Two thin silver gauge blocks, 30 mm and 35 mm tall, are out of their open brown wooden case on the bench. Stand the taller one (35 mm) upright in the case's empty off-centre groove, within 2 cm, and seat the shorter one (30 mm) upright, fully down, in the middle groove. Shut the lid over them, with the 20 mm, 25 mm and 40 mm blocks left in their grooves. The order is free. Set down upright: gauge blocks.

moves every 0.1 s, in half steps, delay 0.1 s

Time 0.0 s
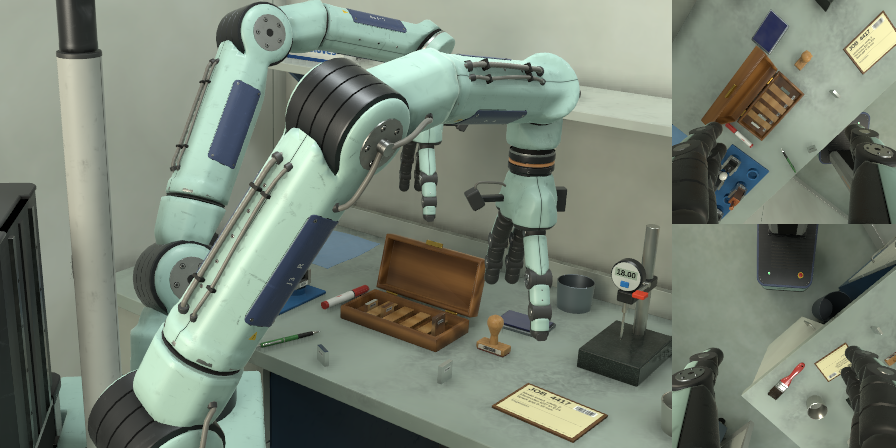C519 R564626554500600500488500599152t500408677i515590678m485590678e504551488 L539634690500600500511500401152t500592677i515409678m485409678e466554641

hold
L494506495500494500500t500496500i500504500m500504500
L486514488500484500500t500493500i500508500m500508500
L475522479500472500500t500490500i500510500m500510500
L464532474500462500500t500490500i500510500m500510500
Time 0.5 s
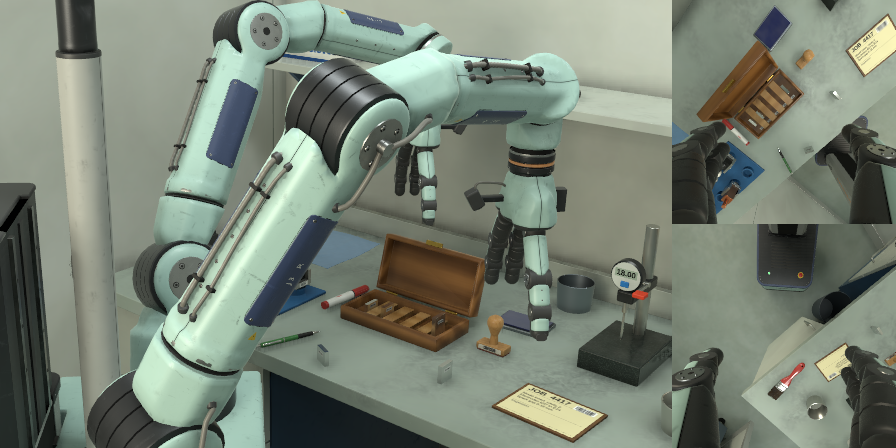C519 R563626554500600500488500599152t500408677i515590678m485590678e504552488 L538635689500600500517500401151t500588677i515414678m485414678e464553640

L456538470500454500500t500491500i500510500m500510500
L452540465500448500500t500493500i500510500m500510500
L450542465500446500500t500494500i500511500m500511500
L447544464501446502500t500494500i500511500m500511500
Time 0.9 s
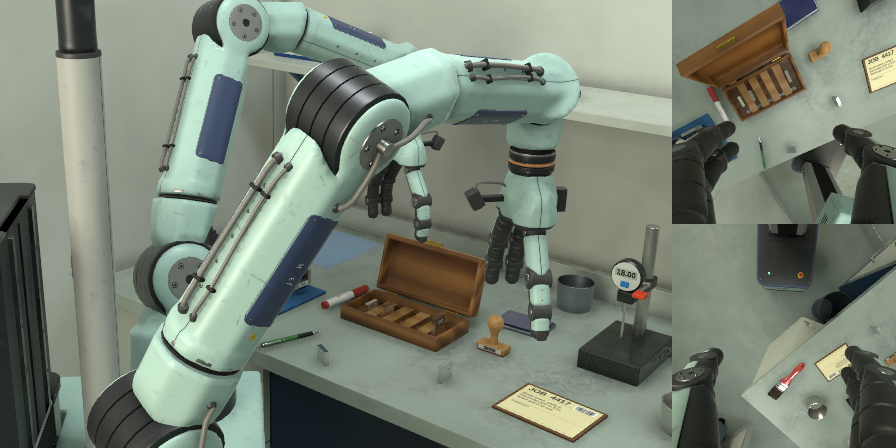C519 R564626554500600500488500599152t500408677i515590678m485590678e504552488 L528644681500600500552500415124t500575677i515428678m485428678e457550637

L446544463501444502500t500493500i500511500m500511500
L447542462500444500500t500493500i500511500m500511500
L449542460500446500500t500492500i500511500m500511500
L453544463500446500500t500492500i500511500m500511500
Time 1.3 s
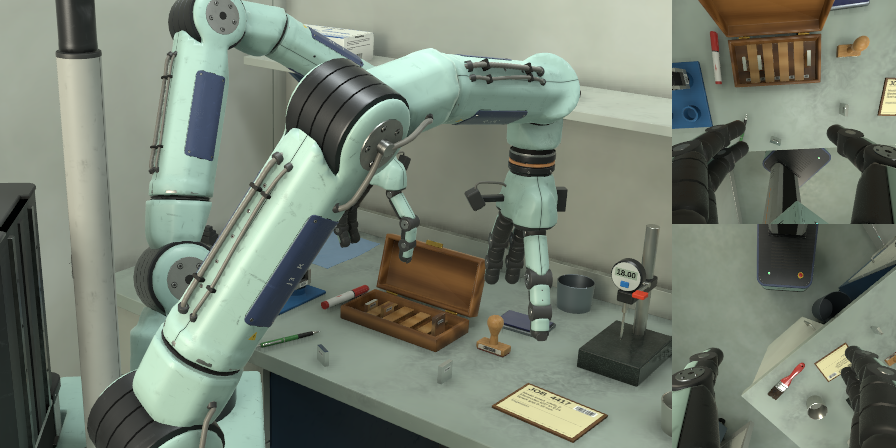C519 R564626554500600500488500599152t500408677i515590678m485590678e504552488 L517654674499600501582501442103t500567677i515442678m485442678e448547634

L454548464500444500500t500491500i500512500m500512500
L452550465498444501500t500491500i500512500m500512500
L452550468498446501500t500491500i500512500m500512500
L454550471501446502500t500491500i500512500m500512500
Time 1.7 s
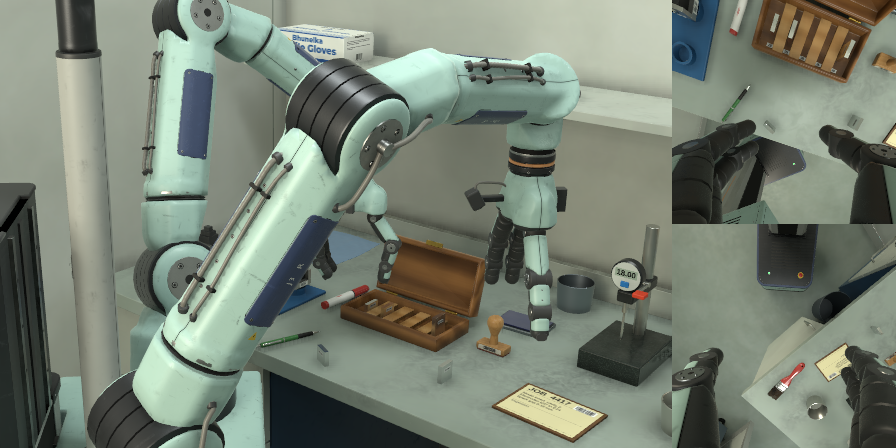C519 R564626554500600500488500599152t500408677i515590678m485590678e504552488 L508663667499600500597501475081t500558677i515454678m485454678e442546631

L458554473501444502500t500491500i500512500m500512500
L461560474500444500500t500490500i500506500m500506500
L466564478500448500500t500489500i500505500m500505500
L472564478500454500500t500489500i500504500m500504500
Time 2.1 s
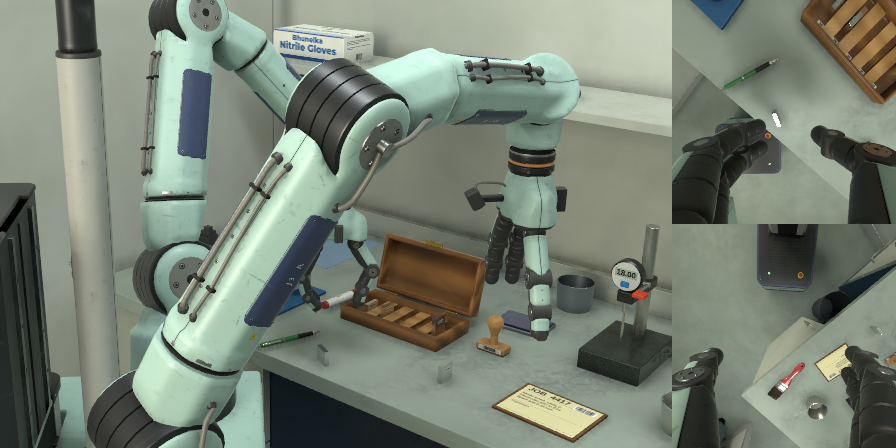C519 R564626554500600500488500599152t500408677i515590678m485590678e504552488 L498677660498600500598502520055t500545677i515467678m485467678e441546631

L481550484500468500500t500489500
L491526494500484500500t500497499i500503499m500503499
L497510500500492500500t500490497i500508498m500508498
L500506500t500497500i500500499m500500499
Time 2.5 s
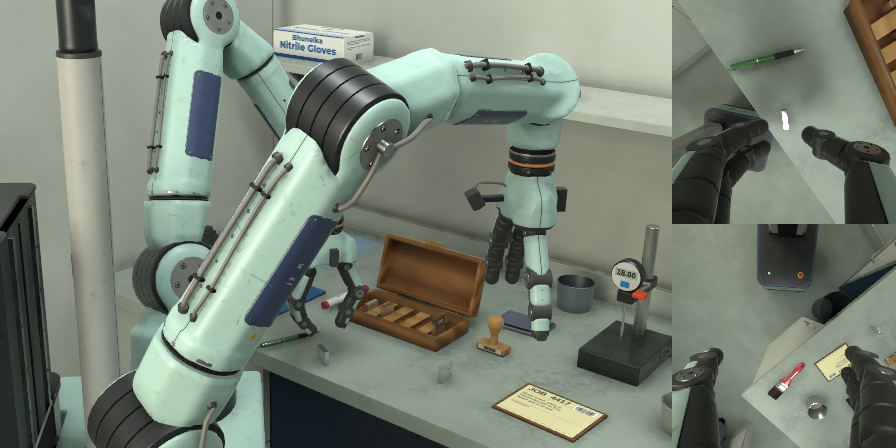C519 R564626554500600500488500599152t500408677i515590678m485590678e504552488 L495685658498600499592502539041t500535677i515471678m485471678e445547634

L500508500500496500500t500496500i500502500m500502500
L500508500t500500501i500496501m500496501
L499508498500496500500e516500495
L499508498e519498491
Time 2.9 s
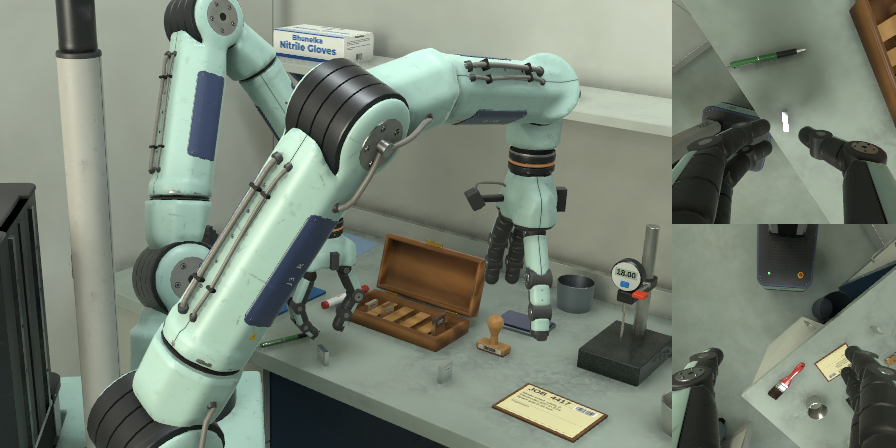C519 R564626554500600500488500599152t500408677i515590678m485590678e504552488 L495687658498600499591502541035t500531676i515473678m485473678e446547635

L502508499500496500500e522498489
L500508500e522498489
L498504501500496500500e516496491
hold
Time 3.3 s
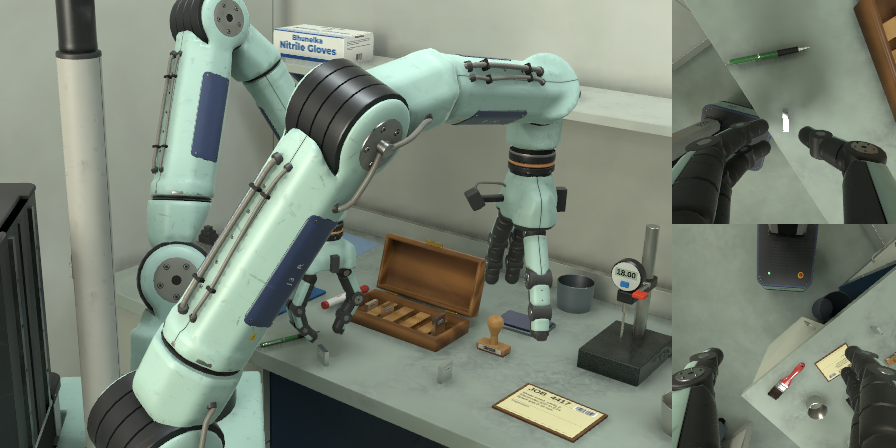C519 R564626554500600500488500599152t500408677i515590678m485590678e504552488 L495688658498600499590502543037t500531676i515471678m485471678e449547634

hold
hold
L502518506t500499500i500501500m500501500
L503536510t500496500i500504500m500504500
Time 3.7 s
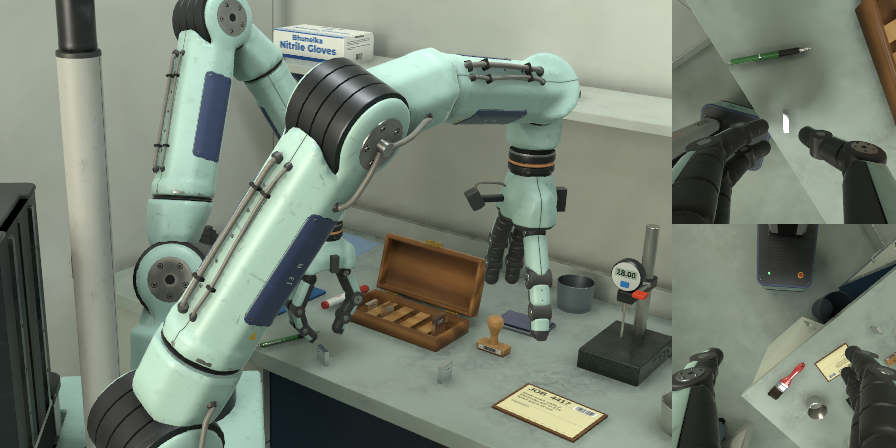C519 R564626554500600500488500599152t500408677i515590678m485590678e504551488 L495688658498600499590502544037t500531676i515471678m485471678e450547633

L504544509t500495500i500505500m500505500
L502540503t500495500i500505500
L500528500i500502500e540510498
L499516498t500492497i500506498m500506498
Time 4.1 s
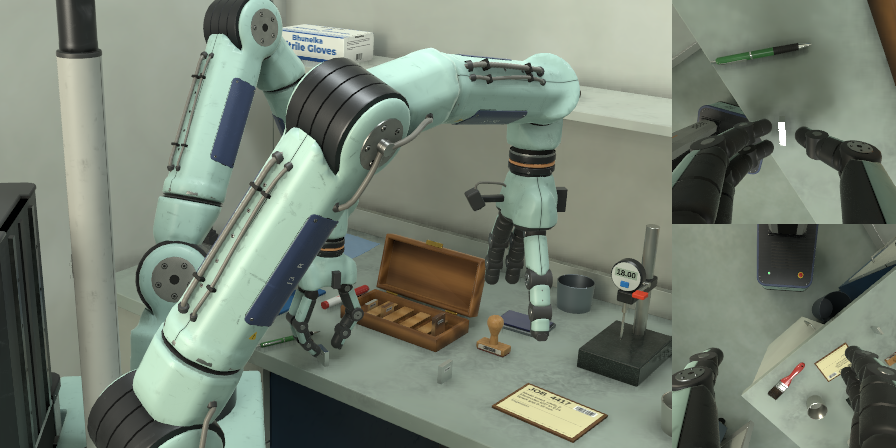C519 R564626554500600500488500599152t500408677i515590678m485590678e504551488 L495696659498600499590502544028t500526676i515475678m485475678e462549634

L499508498t500499500i500501500m500501500
Lt500496499i500504499m500503499
L500500500t500503502i500498501m500499501
Lm500499501
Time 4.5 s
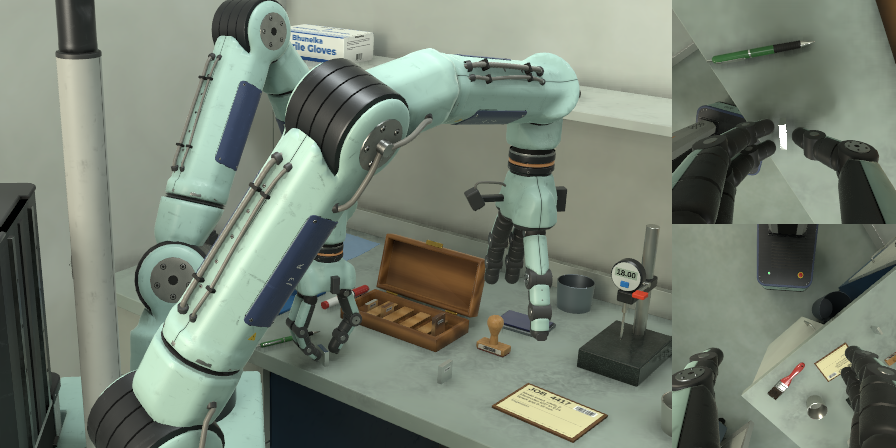C519 R563626554500600500488500599152t500408677i515590678m485590678e504552488 L495699659498600499590502544020t500521675i515479677m485478677e465550634

Lt500503501i500498501
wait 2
L500498503
L499498506
hold
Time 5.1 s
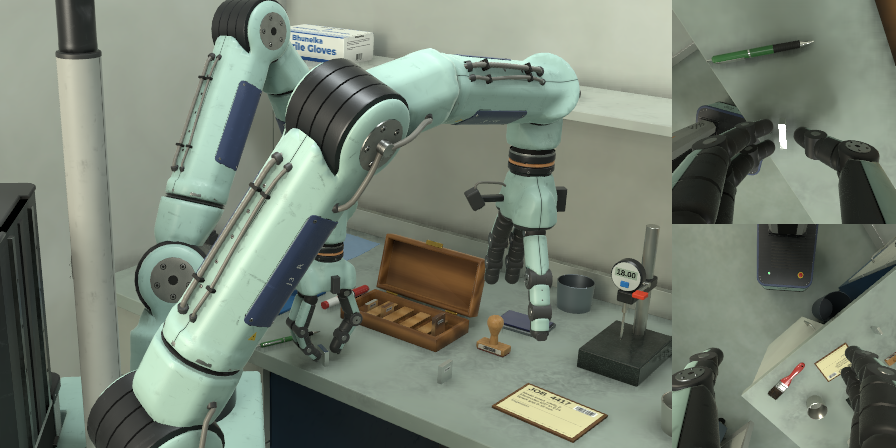C519 R564626554500600500488500599152t500408677i515590678m485590678e504552488 L495699659498600499590502544025t500524677i515477678m485477678e465550634

hold
hold
Lt500496500i500504500m500504500
Lt500495500i500505500m500505500
Lt500495500i500505500m500505500
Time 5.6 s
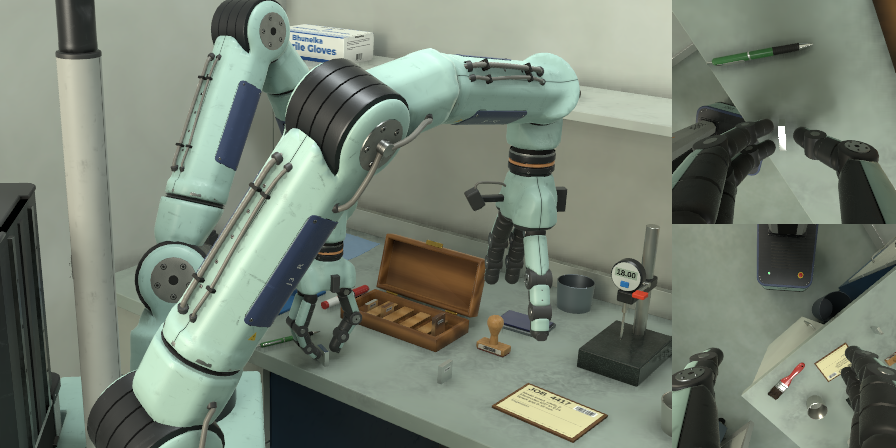C519 R564626554500600500488500599152t500408677i515590678m485590678e504552488 L495699660498600499590502544021t500522677i515478678m485479678e465550634

Lt500495500i500505500m500505500
Lt500495500i500505500m500505500
Lt500495500i500505500m500505500
Lt500495500i500505500m500505500
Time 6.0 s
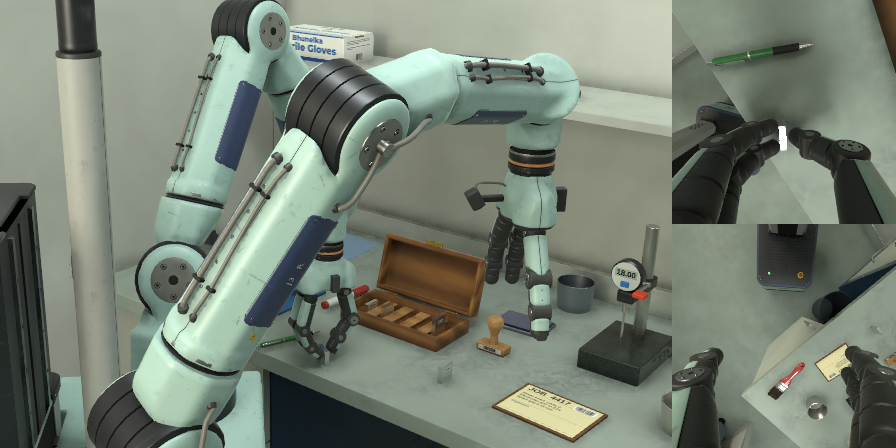C519 R564626554500600500488500599152t500408677i515590678m485590678e504552488 L495699660498600499590502544009t500516677i515484678m485484678e465550634

Lt500498500i500505500m500506500
L500490500t500497499i500503499m500503499e497494490
L500472500t500491496i500506497m500506497e481486481
L503452500500502500500t500485493i500510495m500510495e454480481
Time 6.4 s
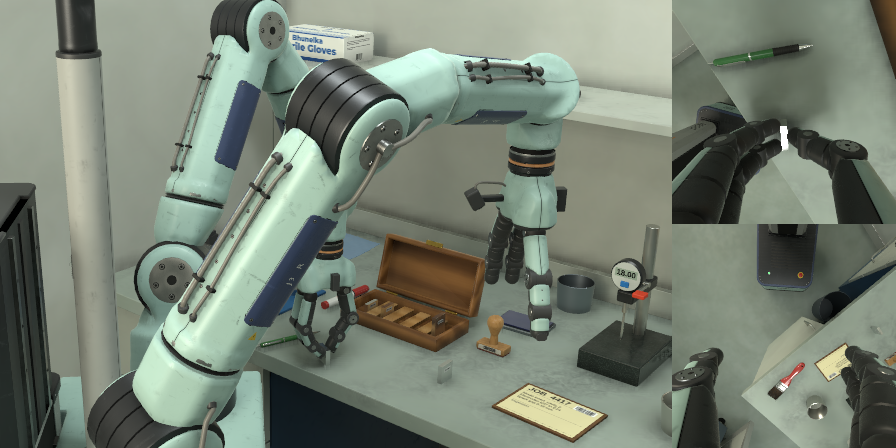C519 R564626554500600500488500599152t500408677i515590678m485590678e504552488 L495697660498600499590502544006t500515677i515487679m485487679e465550633

L504436502
L516436518500512500500t500485493i500512495m500512495
L537448540501530502500t500486494
L553468556501542502500
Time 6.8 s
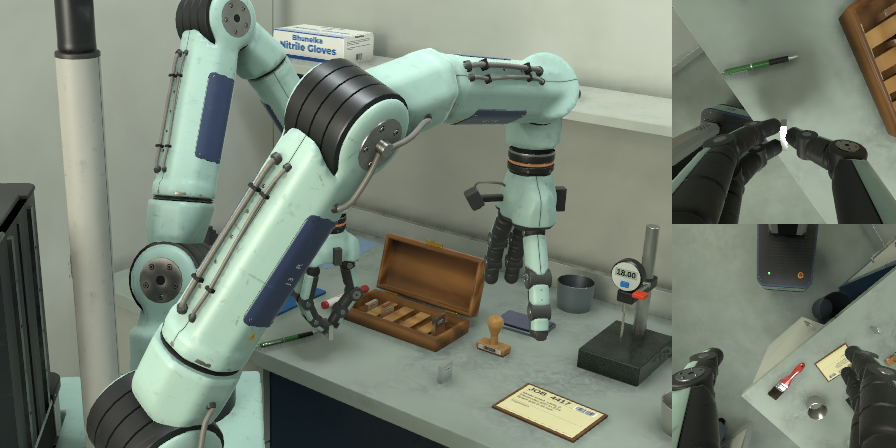C519 R563626554500600500488500599152t500408677i515590678m485590678e504552488 L497685663499600499593501537003t500513676i515487678m485487678e452546631

L558486559500546503500
L558498562500546500500
L561502567499550498500
L565504572500554500500
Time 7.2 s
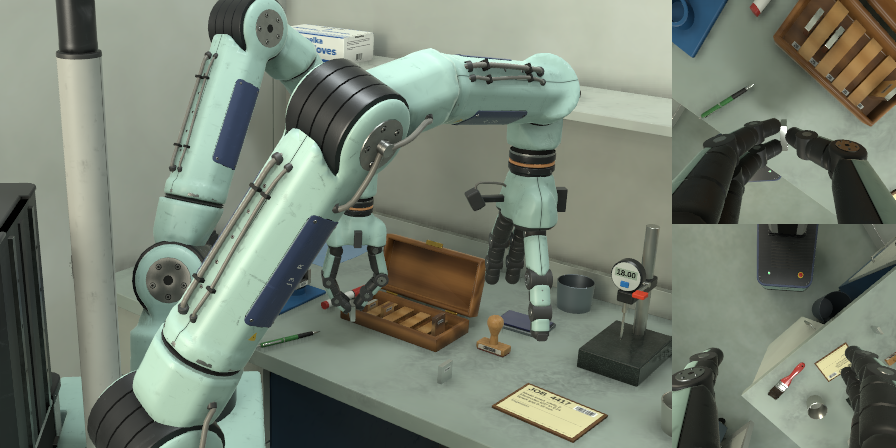C519 R564626554500600500488500599152t500408677i515590678m485590678e504552488 L510682675498600500600502505003t500513676i515487678m485487678e464549631

L570504573502556499500
L572502571500556497500
L570500573500556497500
L566502571502554499500
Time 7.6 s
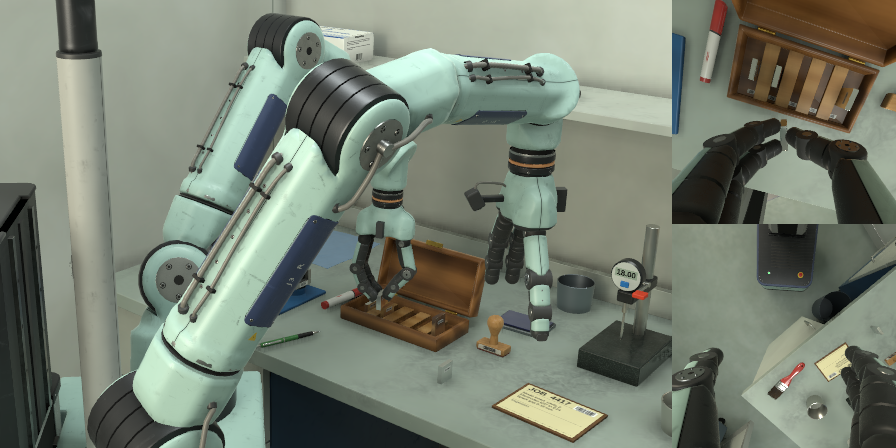C519 R564626554500600500488500599152t500408677i515590678m485590678e504552488 L523683689498600500595502469003t500513676i515487678m485487678e479557637

L557520558502544499500
L542540541502532499500
L521544522502518499500
L508534507
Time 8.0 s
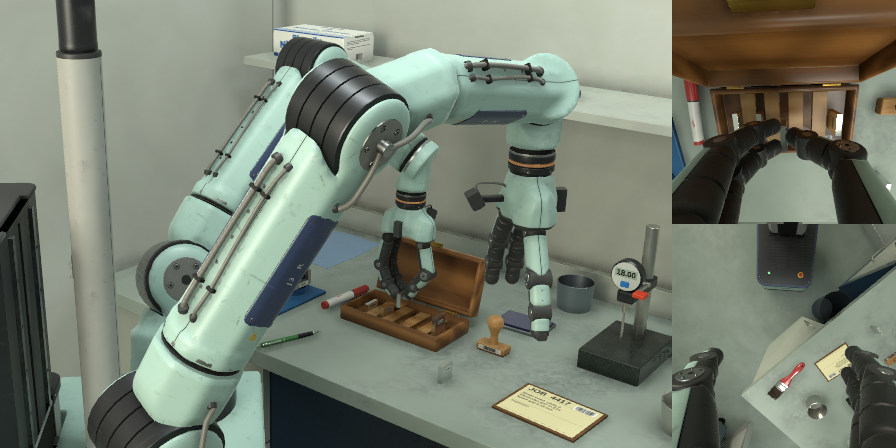C519 R564626554500600500488500599152t500408677i515590678m485590678e504552488 L535688702498600501579502439003t500513676i515487678m485487678e489567645

L500518500
hold
hold
hold
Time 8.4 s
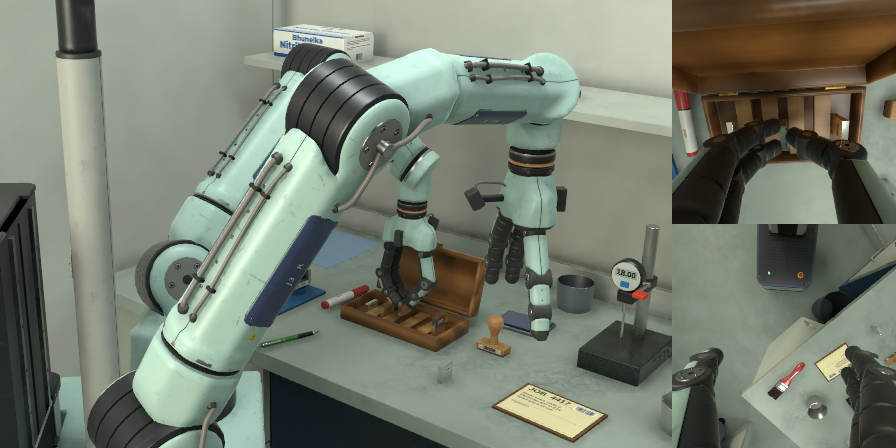C519 R564626554500600500488500599152t500408677i515590678m485590678e504552488 L535692703498600501579502438003t500513676i515487678m485487678e491570646

L500506503
L502512506
L502516506
L500518503
L497518500
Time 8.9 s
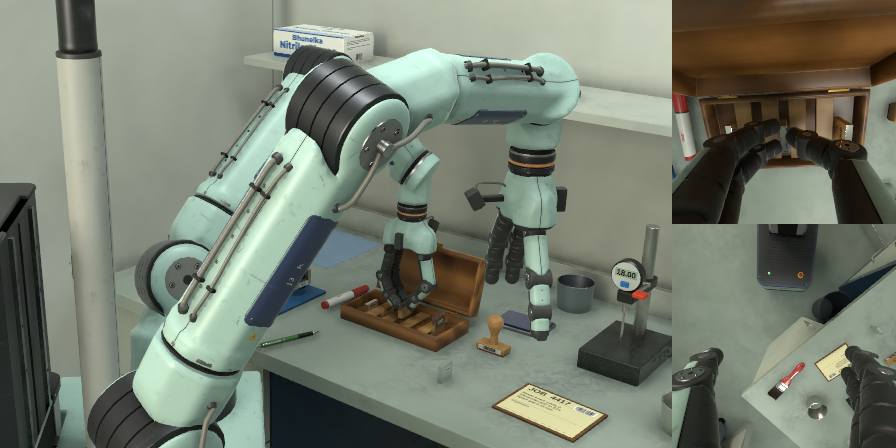C519 R564626554500600500488500599152t500408677i515590678m485590678e504552488 L536694703498600501579502438003t500513676i515487678m485487678e492572647

L497514500
L499508498
L500502500
hold
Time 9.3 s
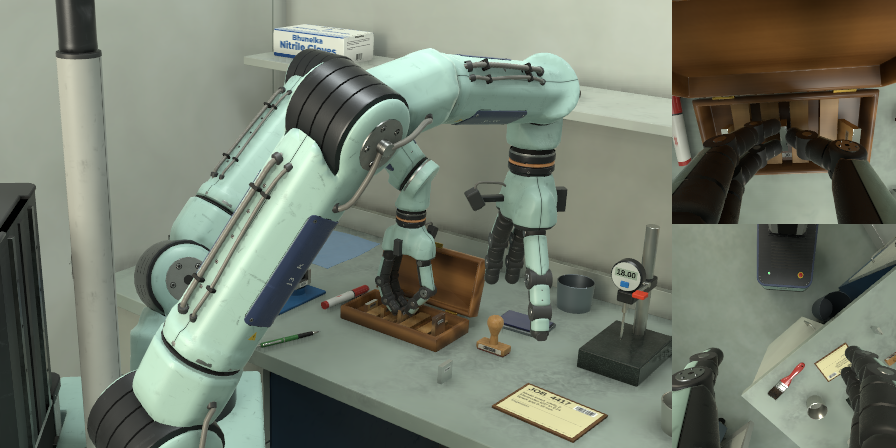C519 R564626554500600500488500599152t500408677i515590678m485590678e504552488 L535697704498600501579502438003t500513676i515487678m485487678e493573648

hold
Lt500490496i500509497m500509497
Lt500497499i500503499m500503499
Lt500501500i500499500m500499500
hold
Lt500501500i500499500m500499500
Li500499500m500499500
Lt500502500i500497500m500497500
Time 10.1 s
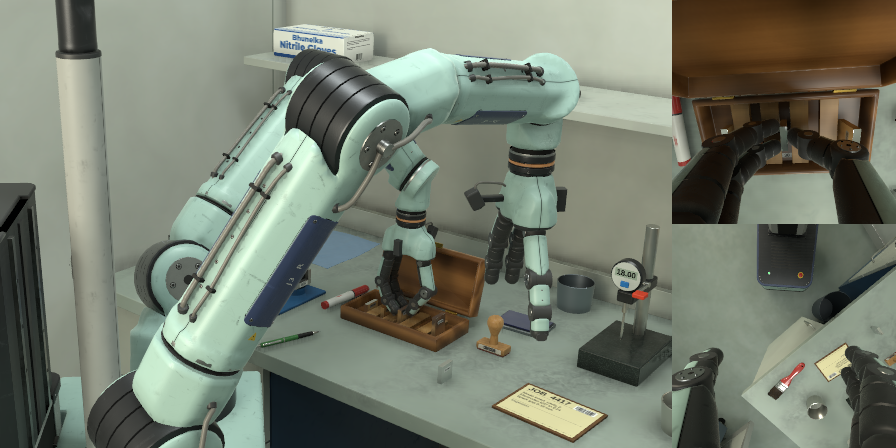C519 R564626554500600500488500599152t500408677i515590678m485590678e504552488 L535697704498600501579502438007t500515677i515485678m485486678e493573648

Lt500503500
hold
Lt500501500
L500496500
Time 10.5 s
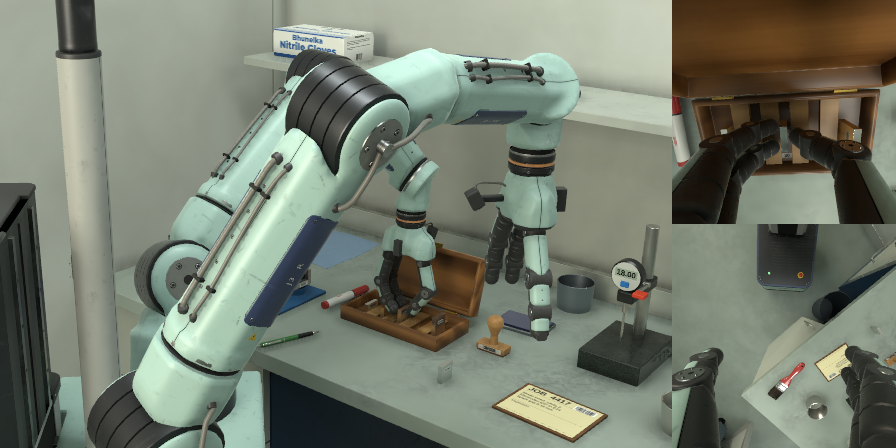C519 R564626554500600500488500599152t500408677i515590678m485590678e504552488 L535697704498600501579502438013t500518677i515483678m485483678e493573648

L500484500
L500468500
L500454500
L504446495t500501500
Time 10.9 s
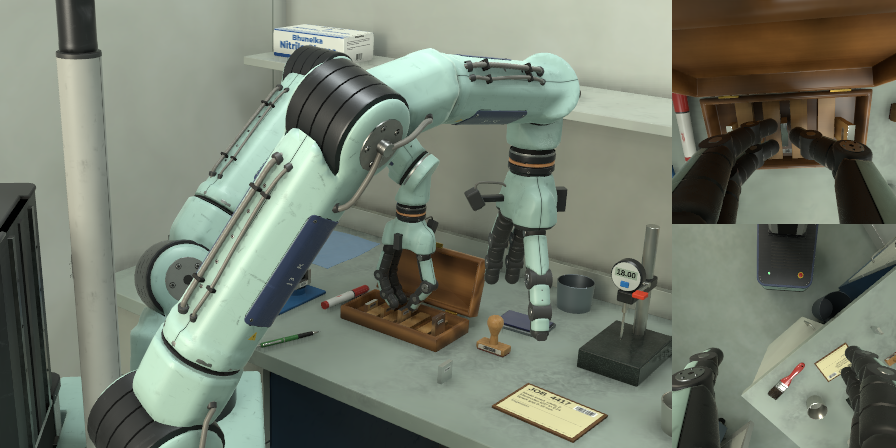C519 R564626554500600500488500599152t500408677i515590678m485590678e504552488 L535693704498600501579502438013t500518677i515483678m485483678e492571647

L509446471
L516452444
L520470419
L524488404
